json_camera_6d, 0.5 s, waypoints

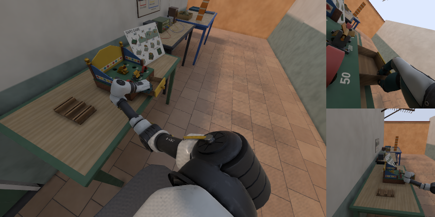R -99 -118 741, 32 37 87, 71 -70 4, 0, tips 10 41 123, 23 49 125, 9 57 127, -9 41 58, -20 39 54. Base. Head -46 46. Camera 573, 9 -62 -78
{"arm": {"position": [-0.099, -0.118, 0.741], "rotation": [-0.627, -0.609, 0.485, 0.712, -0.702, 0.039], "gripper": 0.000, "thumb": [0.010, 0.041, 0.123], "index": [0.023, 0.049, 0.125], "middle": [0.009, 0.057, 0.127], "ring": [-0.009, 0.041, 0.058], "little": [-0.020, 0.039, 0.054]}, "base": [0.000, 0.000, 0.000], "head": [-0.800, 0.801]}

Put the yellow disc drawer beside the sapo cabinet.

{"arm": {"position": [-0.106, -0.125, 0.736], "rotation": [-0.611, -0.613, 0.501, 0.730, -0.681, 0.057], "gripper": 0.000, "thumb": [0.020, 0.075, 0.104], "index": [0.018, 0.031, 0.115], "middle": [0.004, 0.036, 0.115], "ring": [-0.010, 0.041, 0.058], "little": [-0.019, 0.039, 0.055]}, "base": [0.000, 0.000, 0.000], "head": [-0.799, 0.801]}
